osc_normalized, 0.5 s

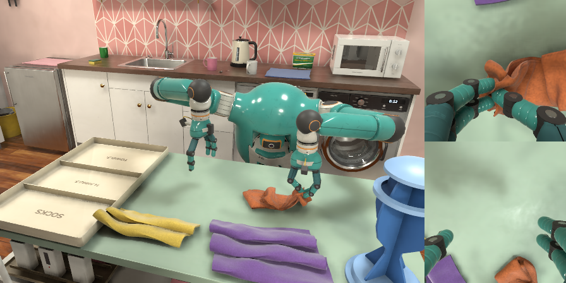R 539 -195 928, -2 1 -100, -96 27 3, 100, tips 0 -59 146, 12 58 147, -12 58 147. L 546 145 865, 0 6 -100, -10 -99 -6, 0, tips 0 5 142, 12 -7 144, -12 -7 144. Base. Camera 1424 94 1408, -88 -25 -41, -28 96 1

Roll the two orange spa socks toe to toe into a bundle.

[-0.003, -0.248, 0.000, 0.000, 0.000, 0.000, -0.59, 0.000, 0.000, 0.000, 0.000, 0.000, 0.000, 0.000, 0.000, 0.000, -0.007, -0.249, 0.159, 0.210, -0.010, 0.037, 0.99, 0.000, 0.000, 0.000, 0.000, 0.000, 0.000, 0.000, 0.000, 0.000, 0.000, 0.000, 0.000]
